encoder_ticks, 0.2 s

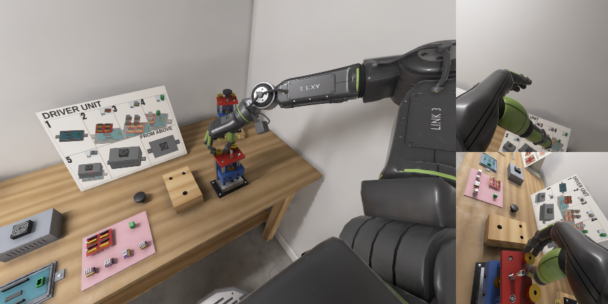R joints 126 59 -139 107 -45 32 134, 465 -210 177, 6 10 -99, 46 88 12, 17, tips 12 31 124, 25 62 125, 6 64 126, -10 43 56, -22 42 51. L joints 104 56 -33 126 66 -94 106, 398 193 608, 65 -64 -41, -76 -54 -37, 96, tips 15 12 123, 21 -106 124, 4 -106 125, -13 -107 122, -28 -104 102. Torso joints 471. Base. Head -29 45. Camera 94 -39 582, 62 -34 -71, -48 -88 0
3487,2716,461,3270,1539,2411,3568,17,12,31,124,25,62,125,6,64,126,-10,43,56,-22,42,51,3235,2683,1668,3484,2800,983,3249,96,15,12,123,21,-106,124,4,-106,125,-13,-107,122,-28,-104,102,471,0,0,2048,1722,2561

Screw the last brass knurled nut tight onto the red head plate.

3480,2717,471,3265,1546,2422,3554,22,12,27,124,24,66,125,6,68,126,-11,42,57,-21,41,52,3235,2684,1668,3484,2801,983,3249,96,15,12,123,21,-106,124,4,-106,125,-13,-107,122,-28,-104,102,471,0,0,2048,1722,2561
